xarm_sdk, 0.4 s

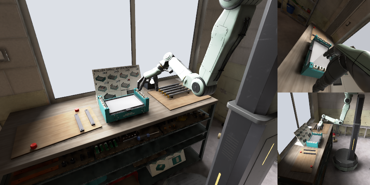R 529 138 177, 7 10 -99, 25 96 11, 114, tips 19 -10 148, 30 123 150, 8 124 150, -13 48 80. Base. Camera -350 574 633, 83 -34 -44, -38 -92 -1
arm.set_servo_cartesian([528.6, 137.8, 177.3, 173.4, 2.5, 165.4])
arm.set_gripper_position(844)
arm.move_thumb(19.3, -9.6, 148.4)
arm.move_index(30.5, 123.5, 149.8)
arm.move_middle(8.3, 124.4, 150.0)
arm.move_ring(-13.2, 48.2, 79.7)
base.move(0.0, 0.0, 0.0)

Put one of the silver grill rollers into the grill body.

arm.set_servo_cartesian([542.2, 77.8, 171.7, 172.0, 2.7, 153.3])
arm.set_gripper_position(619)
arm.move_thumb(19.3, 8.7, 149.0)
arm.move_index(31.2, 111.2, 149.8)
arm.move_middle(8.3, 108.6, 149.9)
arm.move_ring(-13.3, 48.6, 79.2)
